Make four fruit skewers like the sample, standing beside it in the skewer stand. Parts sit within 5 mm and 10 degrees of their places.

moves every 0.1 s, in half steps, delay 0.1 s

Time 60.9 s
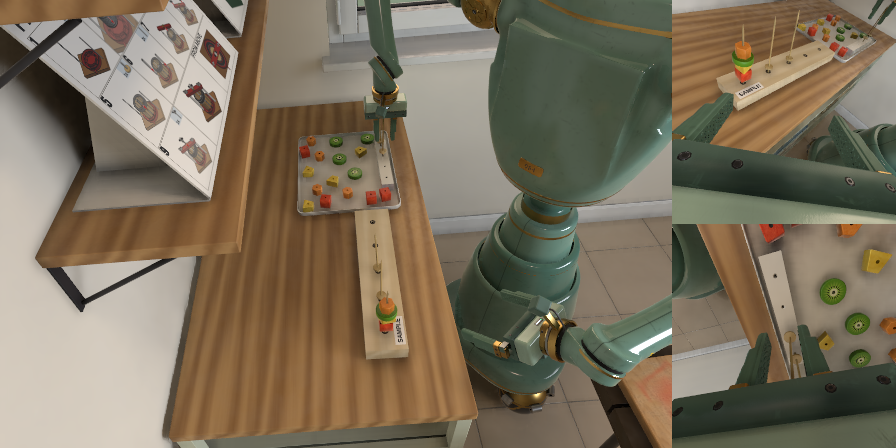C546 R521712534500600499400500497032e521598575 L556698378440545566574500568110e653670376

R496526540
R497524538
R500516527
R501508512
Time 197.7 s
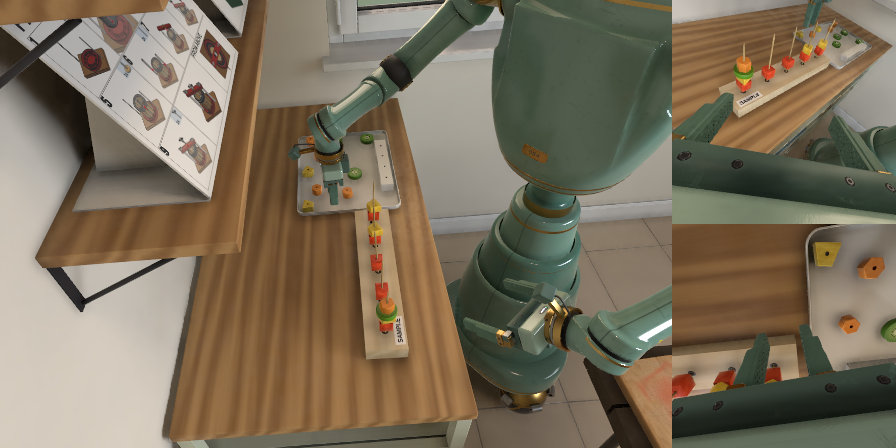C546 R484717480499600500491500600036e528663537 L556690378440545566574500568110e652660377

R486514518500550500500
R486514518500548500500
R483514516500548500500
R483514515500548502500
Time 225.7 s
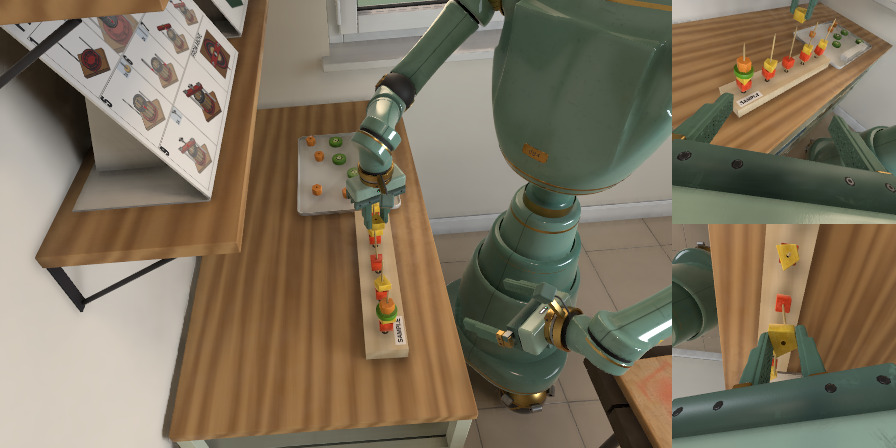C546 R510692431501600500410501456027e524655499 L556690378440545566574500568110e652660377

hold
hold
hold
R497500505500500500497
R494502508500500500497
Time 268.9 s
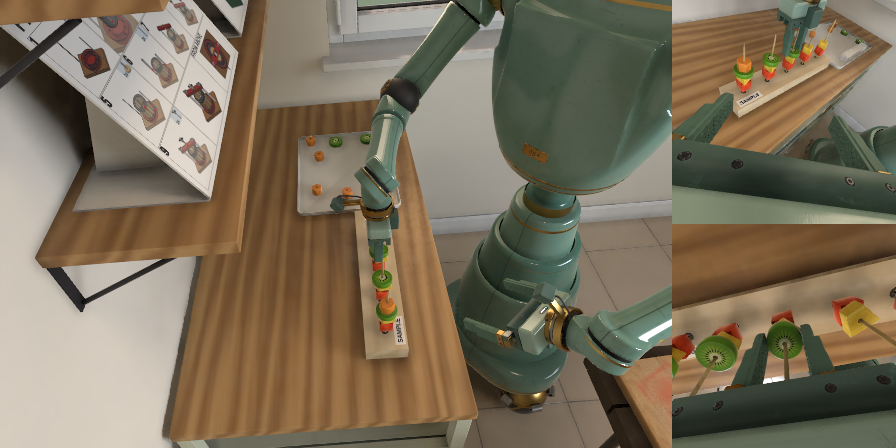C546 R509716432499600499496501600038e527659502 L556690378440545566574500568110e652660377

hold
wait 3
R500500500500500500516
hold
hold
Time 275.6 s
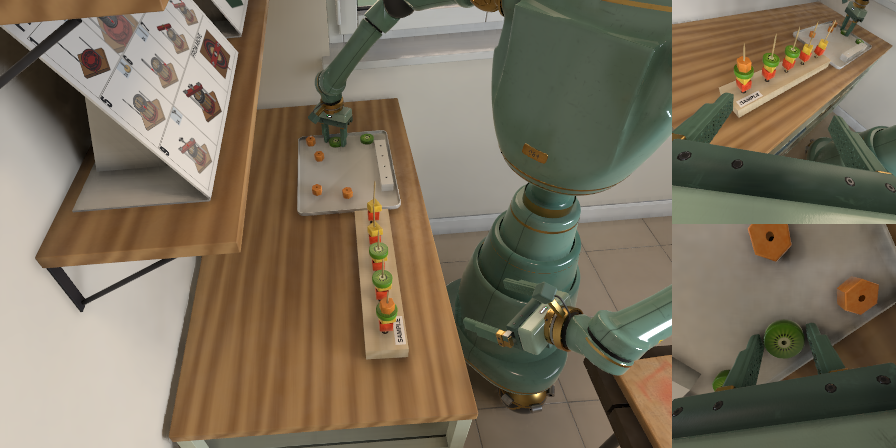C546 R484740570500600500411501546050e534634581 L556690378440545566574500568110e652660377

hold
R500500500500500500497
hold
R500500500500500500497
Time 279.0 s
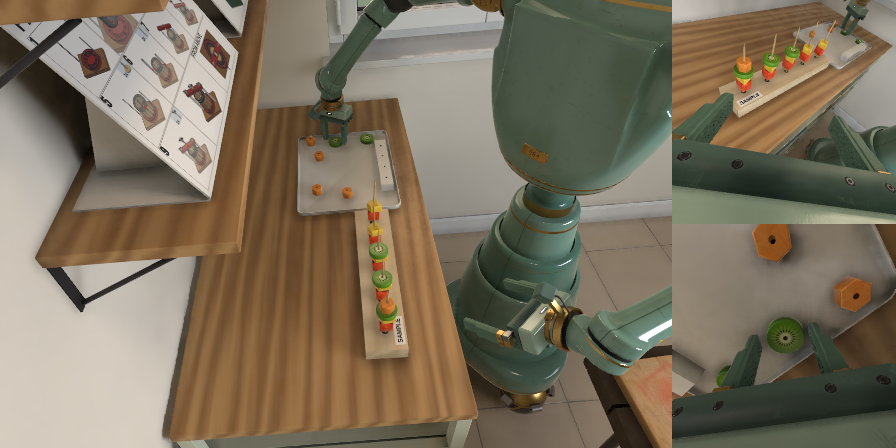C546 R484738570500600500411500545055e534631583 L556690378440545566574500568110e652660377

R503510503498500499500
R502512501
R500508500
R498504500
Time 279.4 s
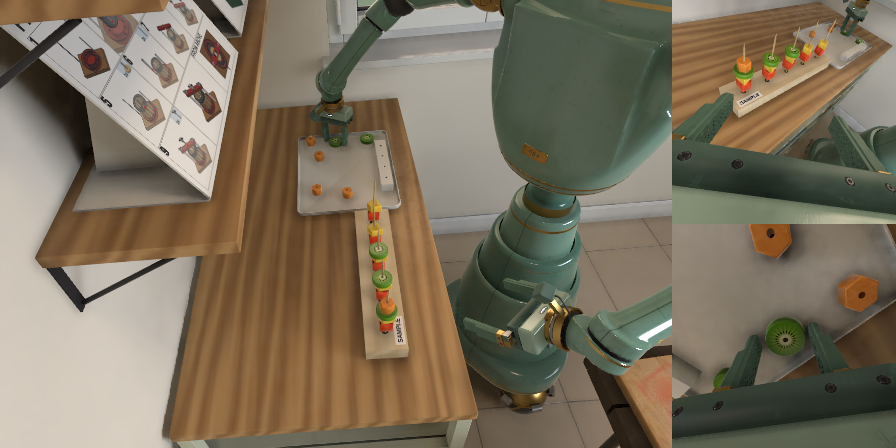C546 R485740570500600498411501546055e534633582 L556690378440545566574500568110e652660377

hold
hold
R502500501500500500497
R502500501500500500496
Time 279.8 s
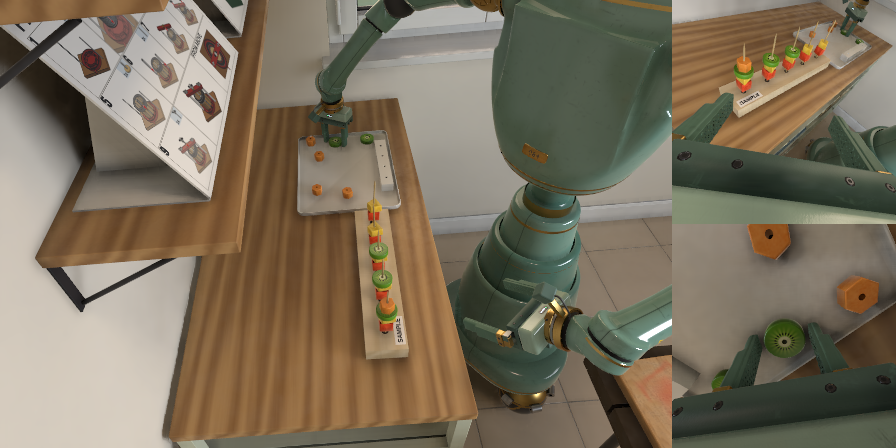C546 R484740570500600498411501545054e534634582 L556690378440545566574500568110e652660377

R500498500
R500498500500500500497
hold
R500500500500500500497
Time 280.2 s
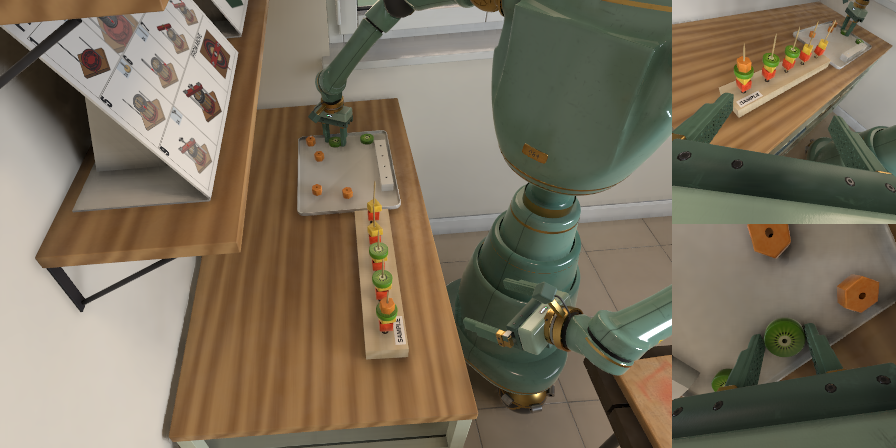C546 R485740570500600498411501545048e534634582 L556690378440545566574500568110e652660377

hold
R500500500500500500497
hold
hold
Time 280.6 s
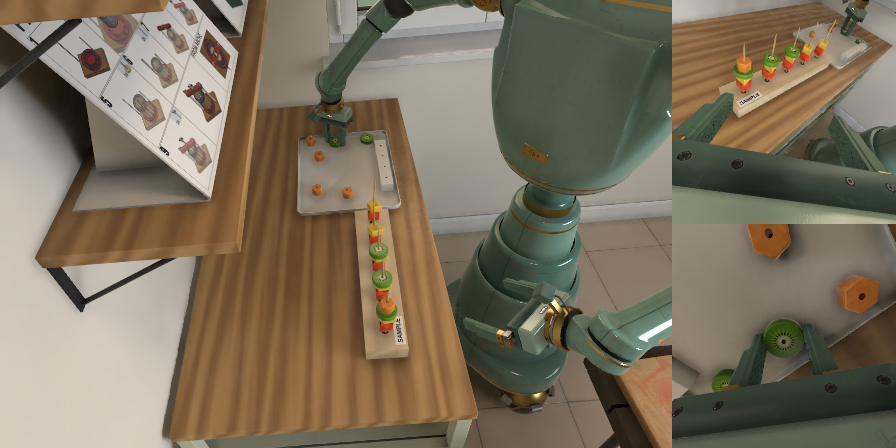C546 R484740570500600498411501545042e534634582 L556690378440545566574500568110e652660377

hold
R502498500500500500497
R502498500500500500496
R500500500500500502509
R500500500500500502497
R500500500500500500509
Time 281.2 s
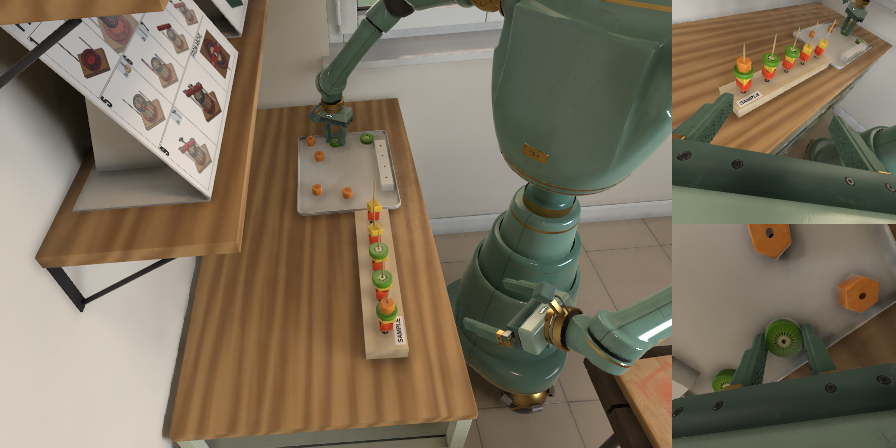C546 R485740570500600499411501545040e534634582 L556690378440545566574500568110e652660377

hold
hold
hold
R500482500
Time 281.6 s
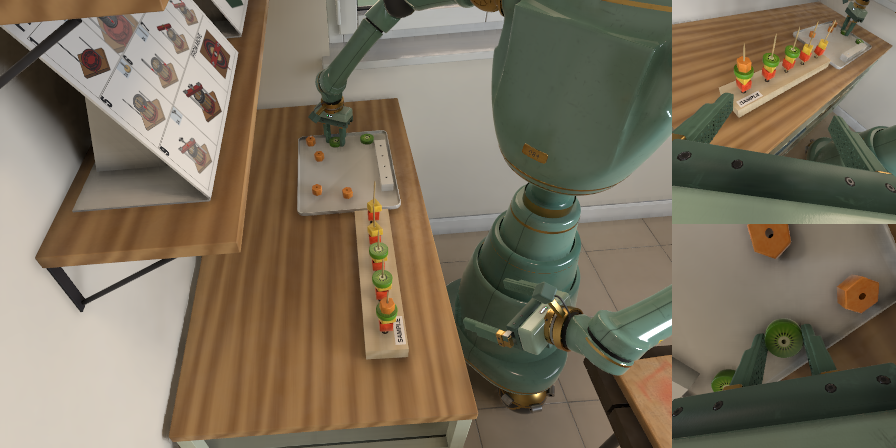C546 R485740570500600499411501545040e534634582 L556690378440545566574500568110e652660377

R500464498500502500500
R501450485500504500500
R503446470500508500500
R509452446500514498500
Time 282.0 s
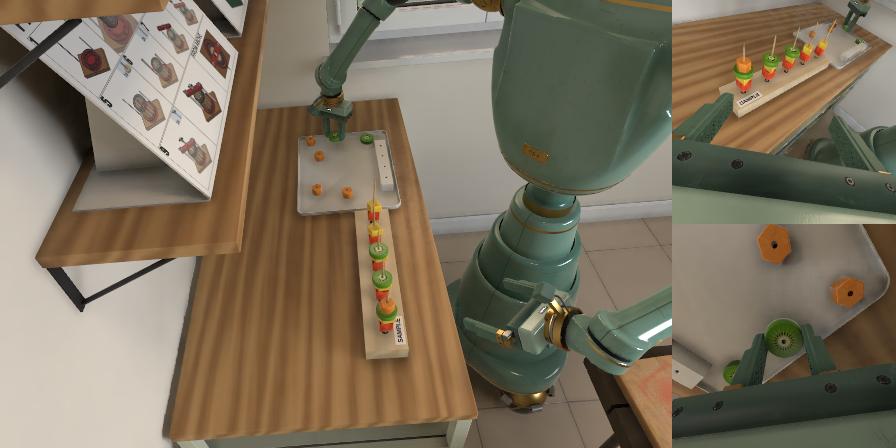C546 R484732568499600499412500547040e532626584 L556690378440545566574500568110e652660377

R514460424500520498500
R515464418500522498500
R514462416500522498500
R514460416500522500500
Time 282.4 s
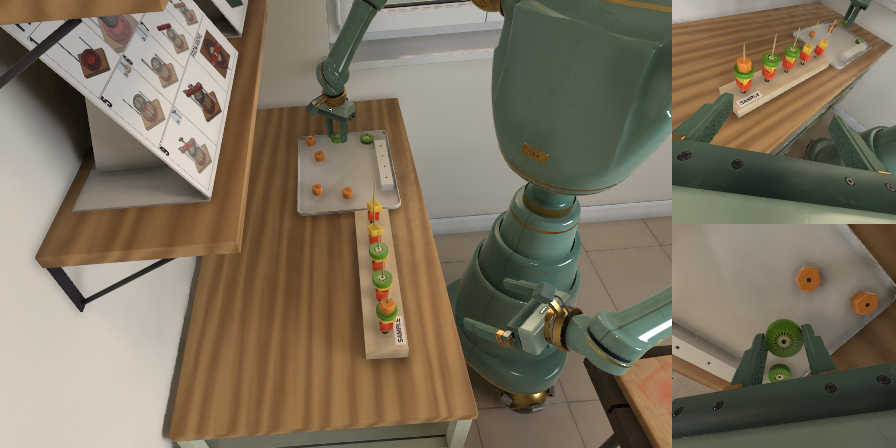C546 R487724552500600499420500560040e528617583 L556690378440545566574500568110e652660377

R514460416500522500500
R514462416498522500500
R515462418498522500500
R512462417500524498500
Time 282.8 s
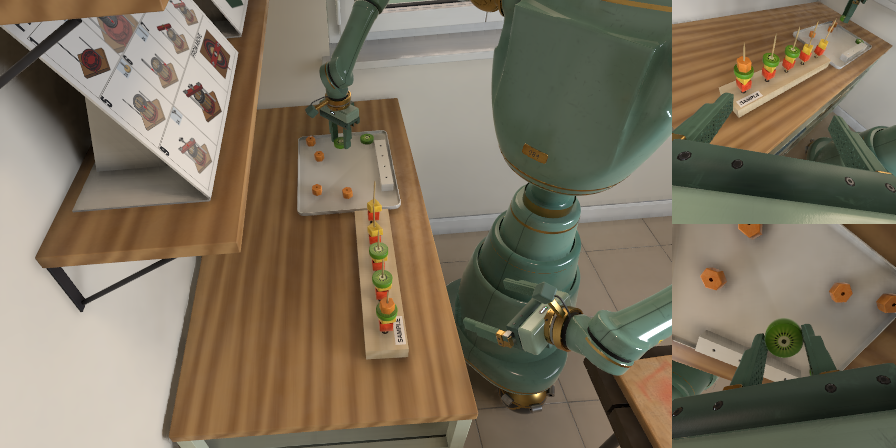C546 R490715534499600499431500572040e527618582 L556690378440545566574500568110e652660377

R510462417500524498500
R512462417500522500500
R513460419500522500500
R512460417500522500500
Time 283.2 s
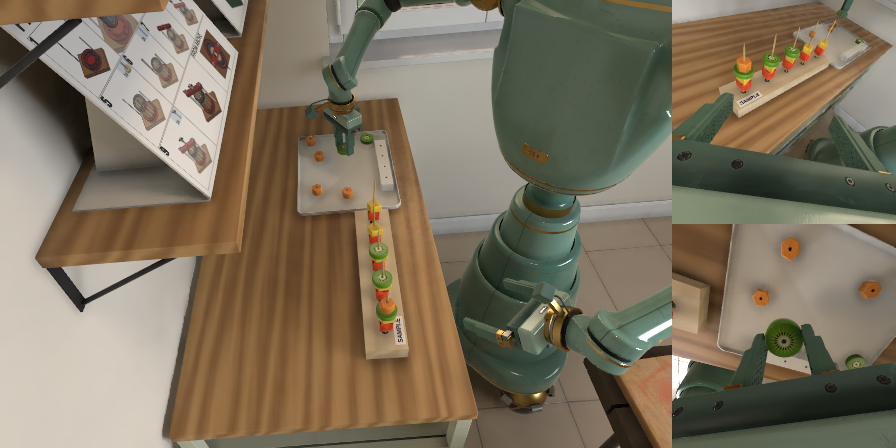C546 R493707516500600499444500583040e527628578 L556690378440545566574500568110e652660377

R512462415500522500500
R512462415500522500500
R514464416498522500500
R512468417498522500500
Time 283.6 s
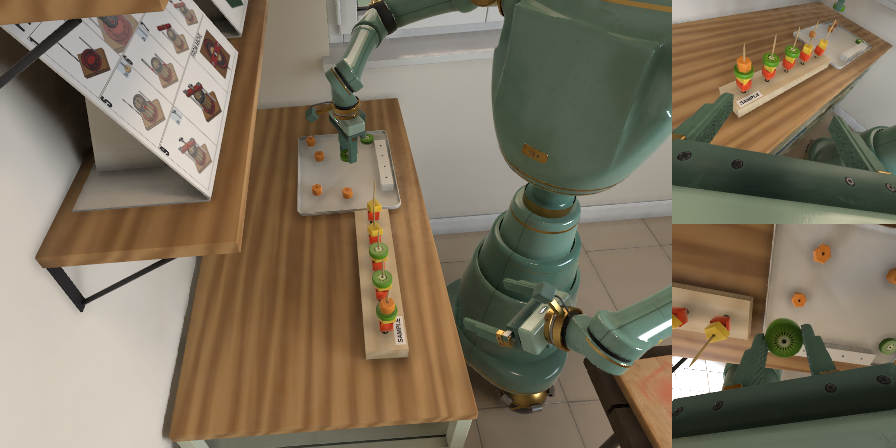C546 R495698498499600500459500591040e522638567 L556690378440545566574500568110e652660377

R512470415500524498500
R511478413500524498500
R513486410500522500500
R517492409498522500500e485526413
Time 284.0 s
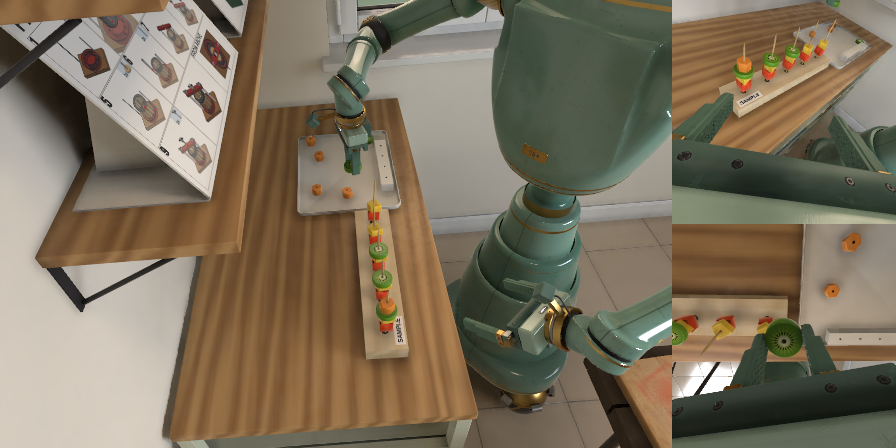C546 R498693479500600499475501597040e517644552 L556690378440545566574500568110e652660377

R517494409498522500500
R515500418498520500500
R513502429500516500500
R511502444500514500500
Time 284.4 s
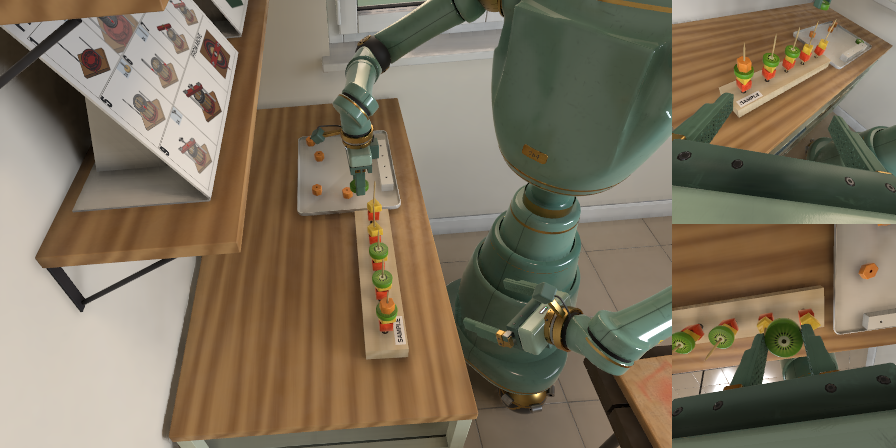C546 R501693460500600499490501600040e514648533 L556690378440545566574500568110e652660376

R508500459499512502500
R503500479
R501498494
hold
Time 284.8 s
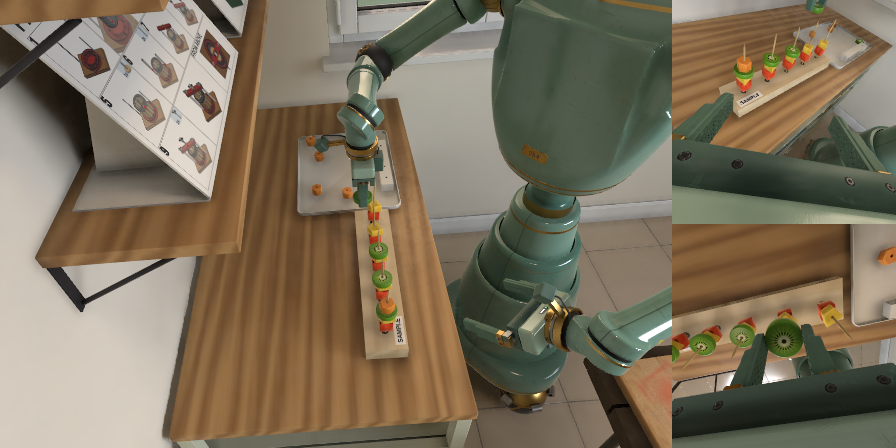C546 R502693453499600499497501600040e514648524 L556690378440545566574500568110e652660376

hold
R502500501
R506500501
R511500501
R511502503
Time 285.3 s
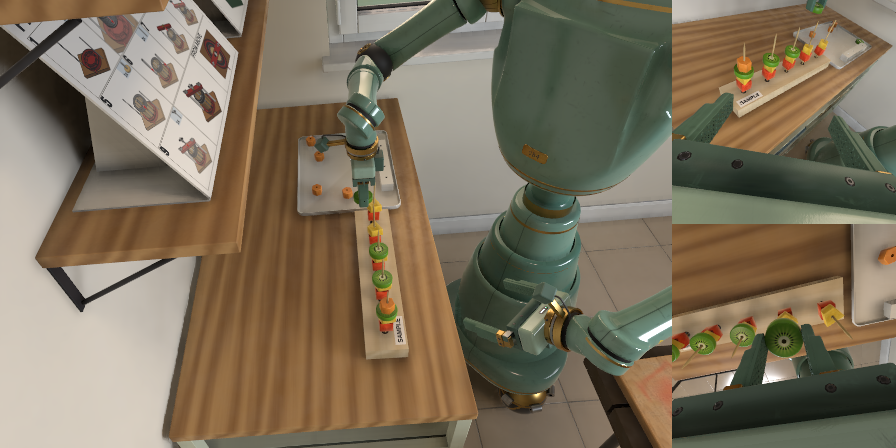C546 R503693453499600499497501600040e514648524 L556690378440545566574500568110e652660376

R511502503501500498500
R511502501e506506499
R510502500
R512502499
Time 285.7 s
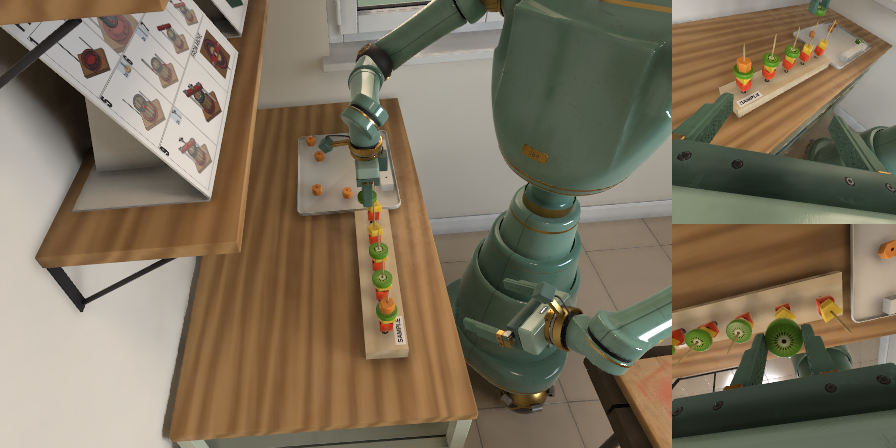C546 R505693453500600500497500600040e514649525 L556690378440545566574500568110e652660376

R513504501
R511504501
R508506500
R508506500
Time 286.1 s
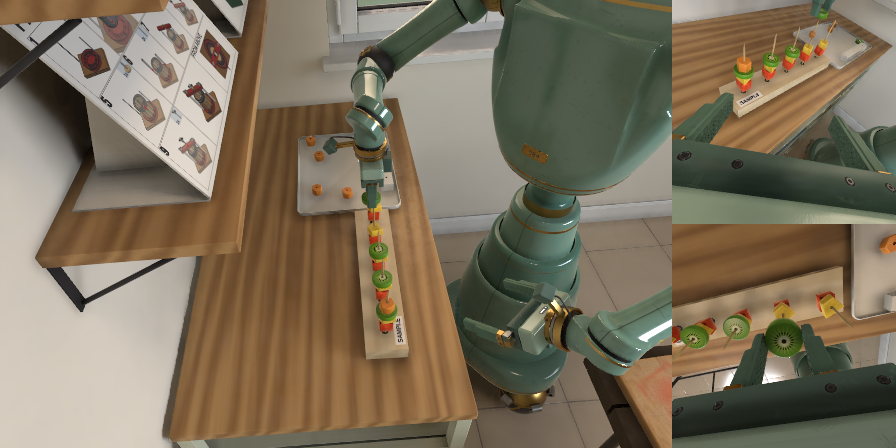C546 R508694453500600500497500600040e515650525 L556690378440545566574500568110e652660377

R504508501
R502508501
R500508502
R502508501
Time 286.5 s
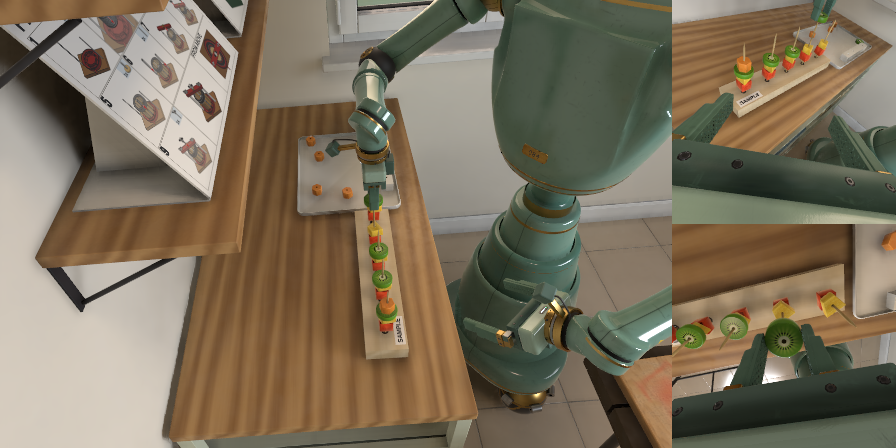C546 R509696453500600500497500600040e516651525 L556690378440545566574500568110e652660377

R502508501
R500506502
R498508500
R500510500
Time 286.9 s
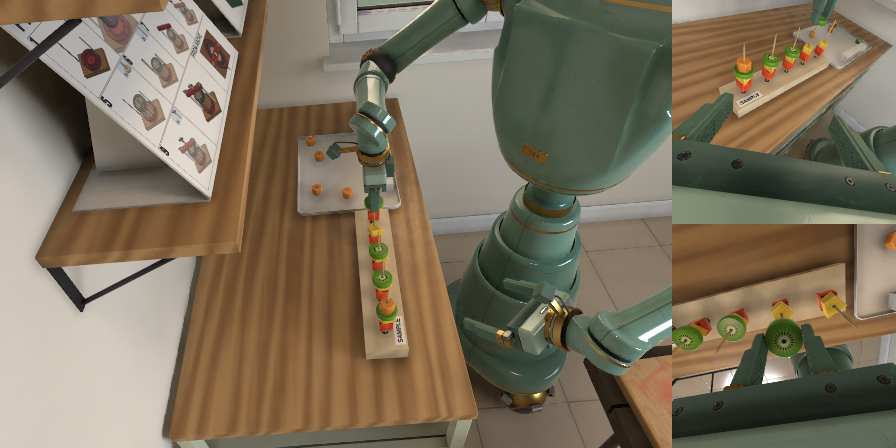C546 R509698454500600500497500600040e516652525 L556690378440545566574500568110e652660377

R502510500
R502510500
R502510500
R502510500
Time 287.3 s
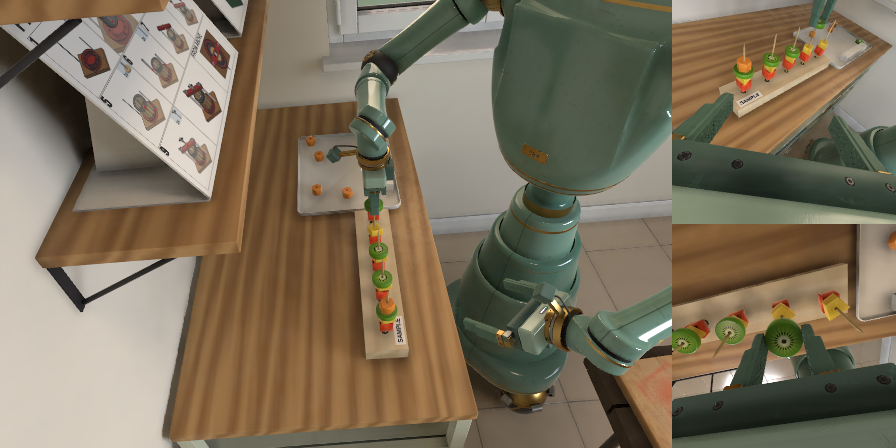C546 R509700453500600500497500600040e517653525 L556690378440545566574500568110e652660377

R502512500
R502512500
R501510498
R501510498
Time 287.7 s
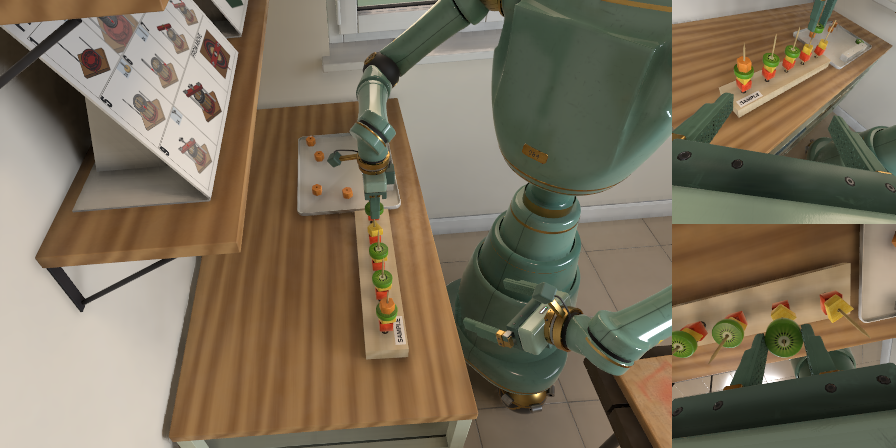C546 R509703453500600500497500600040e518654525 L556690378440545566574500568110e652660377

R501510498
R502510500
R502510500
R501510498
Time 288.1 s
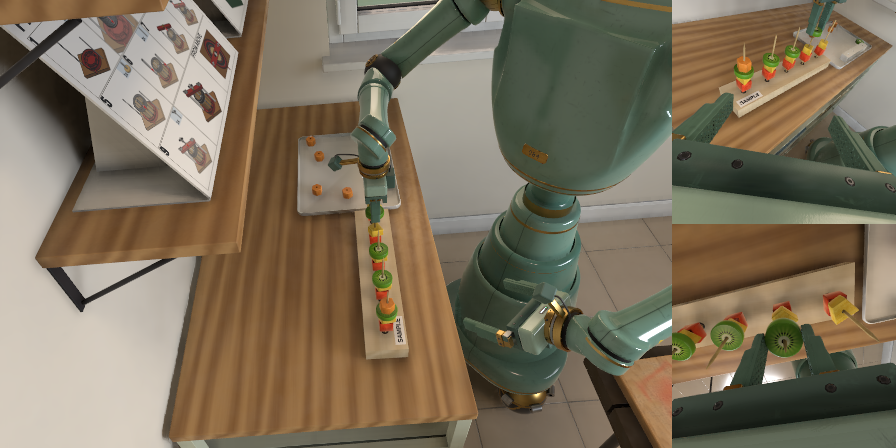C546 R509706453500600500497500600040e519655524 L556690378440545566574500568110e652660377

R501508498
R502510500
R500510502
R500510502
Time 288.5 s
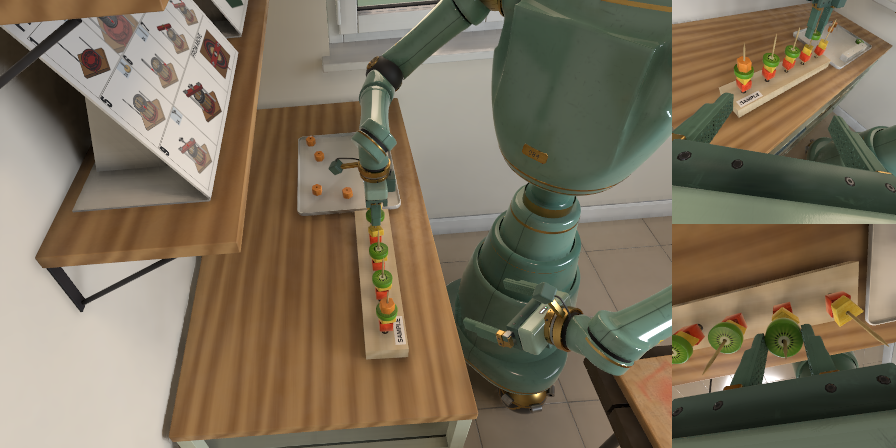C546 R510708452500600500497500600040e520656524 L556690378440545566574500568110e652660377

R500510500
R500510500
R500510500
R500510502
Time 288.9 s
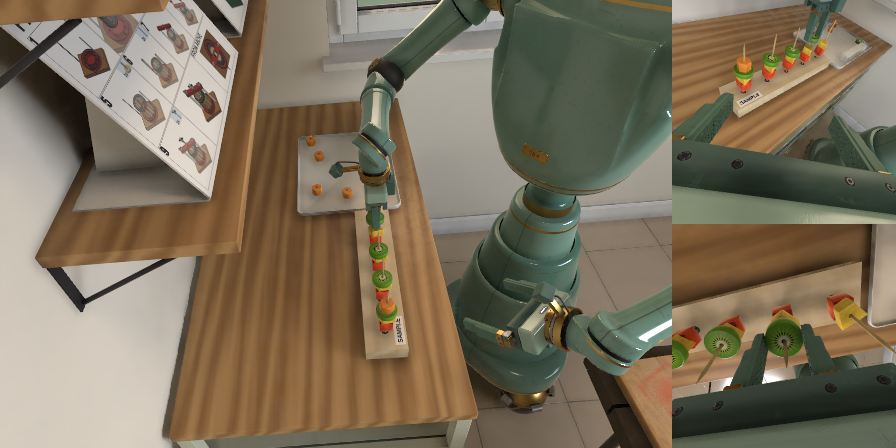C546 R509710452500600500497500600040e521657524 L556690378440545566574500568110e652660377

R500510502
R500510500
R500510500
R500510500e510510500
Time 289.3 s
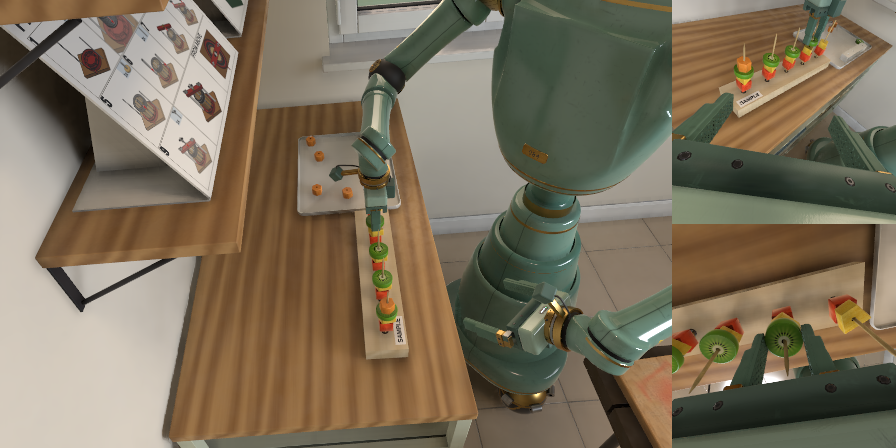C546 R509713452500600500497500600040e522658524 L556690378440545566574500568110e652660377

R500508500
R502506501
R502504500
R500504500
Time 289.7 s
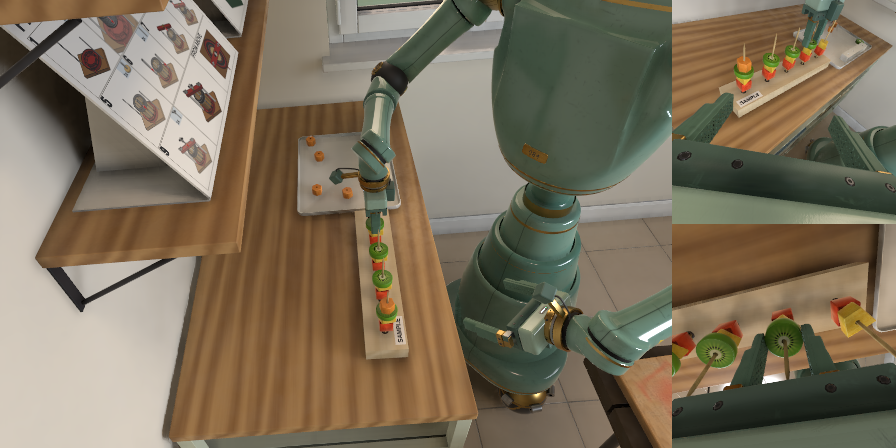C546 R509715452500600500497500600040e523660524 L556690378440545566574500568110e652660377

R500504500
hold
hold
R500500502500500500514
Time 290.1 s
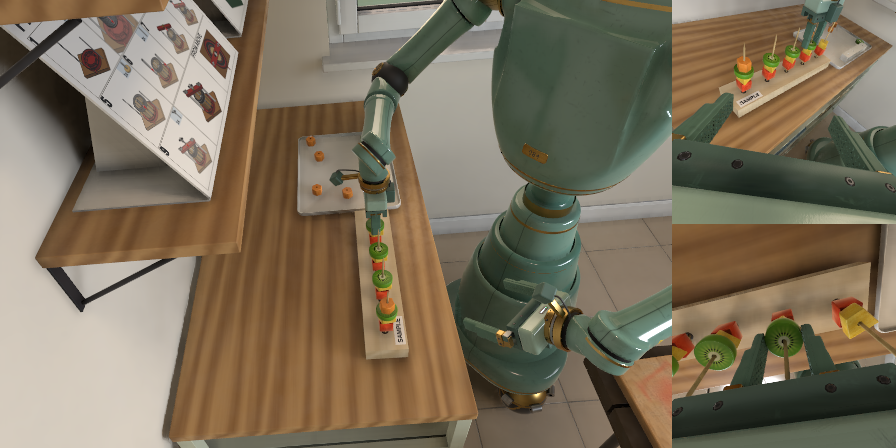C546 R509716452500600500497500600040e523660524 L556690378440545566574500568110e652660377

hold
R500498500
R498486500
R492472500
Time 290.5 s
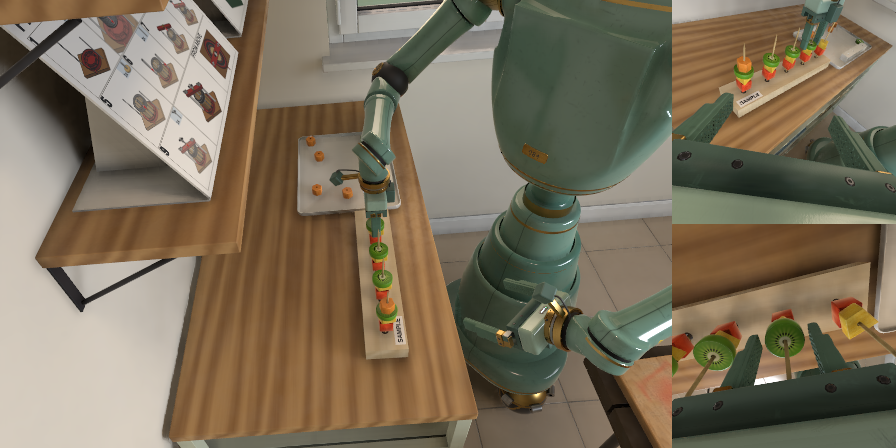C546 R509716452500600500497500600054e523660524 L556690378440545566574500568110e652660377

R480464501
R470464503
R466468502
R469476499
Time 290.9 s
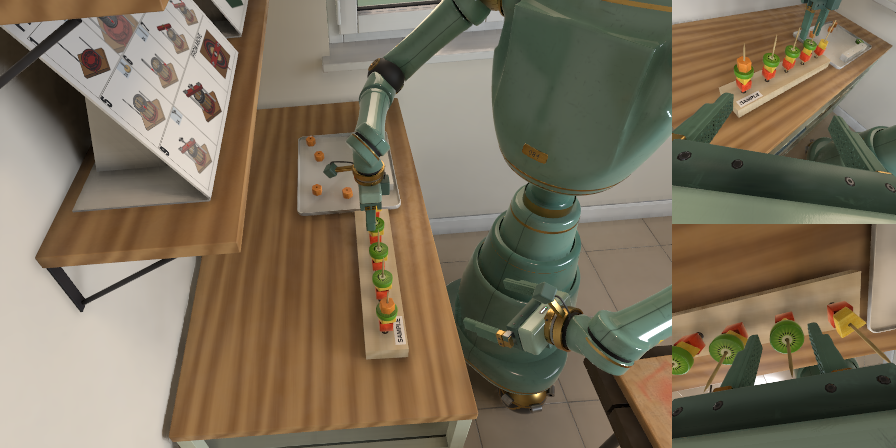C546 R505709452500600499497501600054e520657524 L556690378440545566574500568110e652660377

R479484499
hold
hold
hold
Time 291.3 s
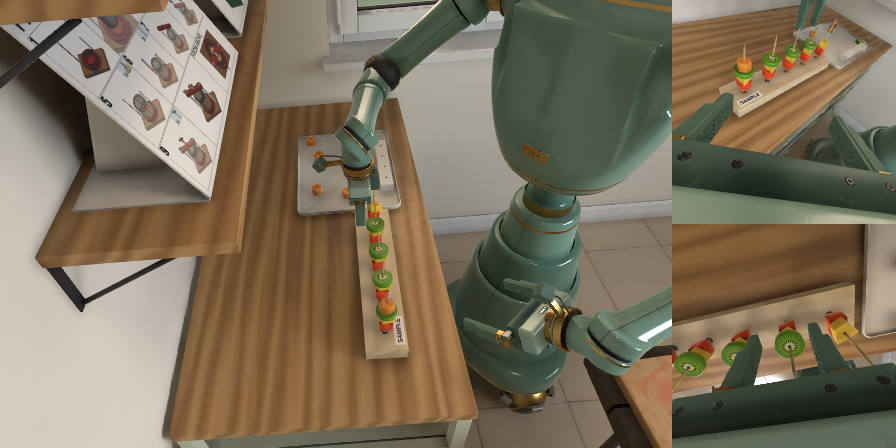C546 R501706452500600500497500600054e518654523 L556690378440545566574500568110e652660377

R486500510500496502500
R468500520500490502500
R452502532500486500500
R447504544500482500500
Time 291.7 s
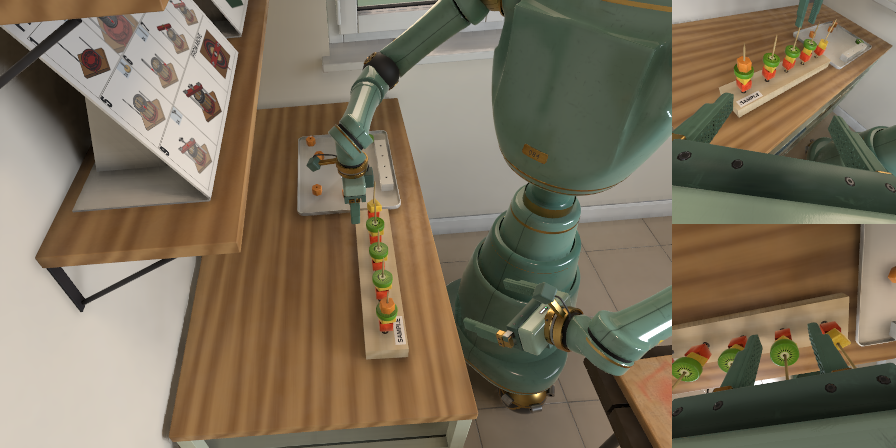C546 R496706455499600500492500600054e518654524 L556690378440545566574500568110e652660377

R458514564500476500500
R475522582498474500500
R490526591500476500500
R496524592500476500500
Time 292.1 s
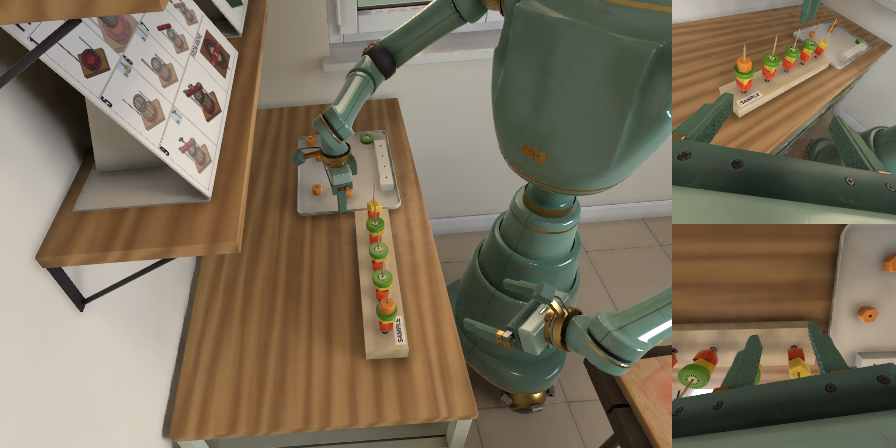C546 R488709470500600499475501597054e517652534 L556690378440545566574500568110e652660377

R500526591500476500500
R499526589500476500500e522490573
R502522592500476500500
R505518594500476500500
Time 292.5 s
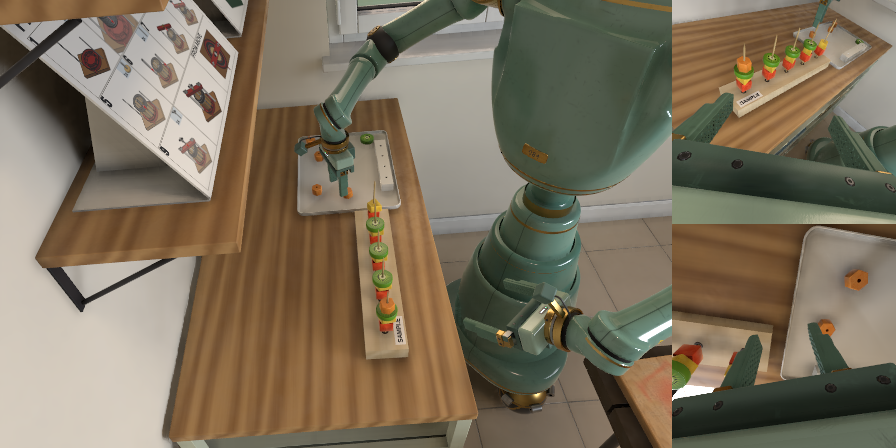C546 R488715489500600499457501591054e521650551 L556690378440545566574500568110e652660377

R507516595500476500500
R509516597500476500500
R509514595502476500500
R508514593502476500500
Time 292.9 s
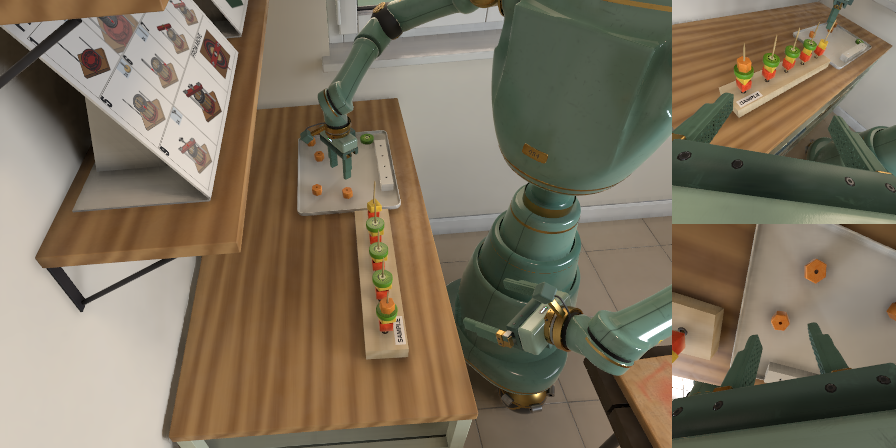C546 R489719510499600499442501581054e525642567 L556690378440545566574500568110e652660377

R507514595500474500500
R507514595500474500500
R511514594500476500500
R513514594500476500500
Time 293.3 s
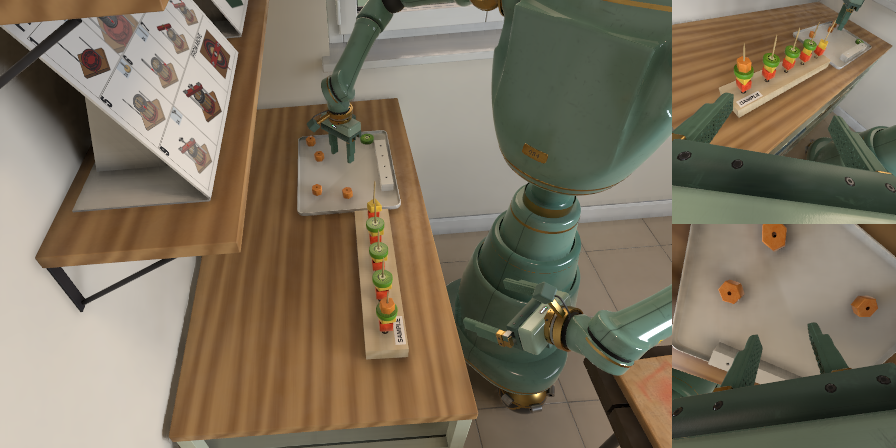C546 R491722530500600499427500569054e528629578 L556690378440545566574500568110e652660377

R511514594500476498500
R509514595500476498500
R509516595500476500500
R513518594500476500500
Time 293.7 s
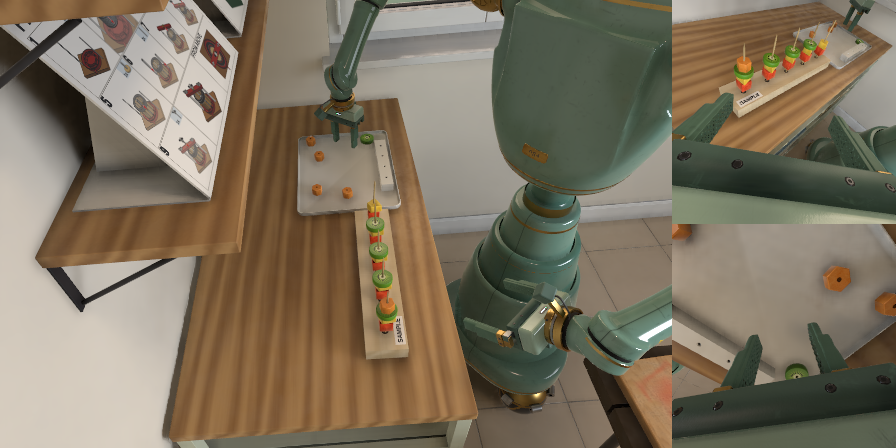C546 R493725551500600499416501554054e527615582 L556690378440545566574500568110e652660377

R525516586500474500500
R538516577502472501500
R553518555502476500500
R559520531500480500500
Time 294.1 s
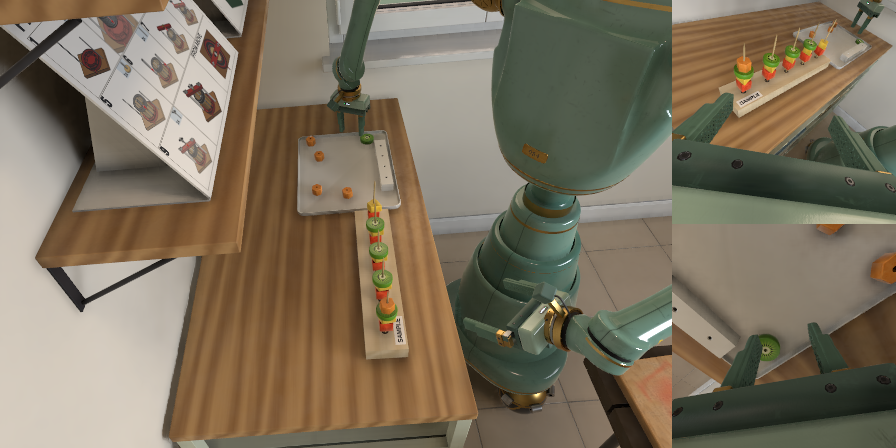C546 R499729569500600499407500537054e525608582 L556690378440545566574500568110e652660377

R555516515500484500500
R545512507500488500500
R528506503
R510502500500498500500
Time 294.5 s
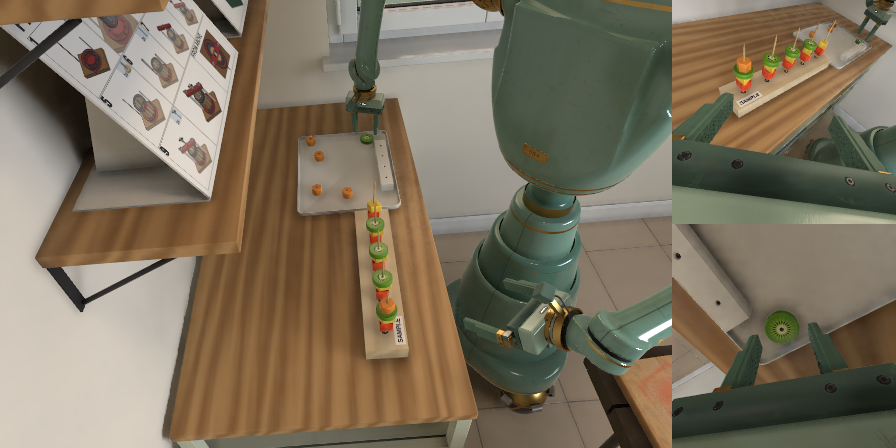C546 R510733572500600499404500527054e525607582 L556690378440545566574500568110e652660377

hold
R500500500
hold
hold
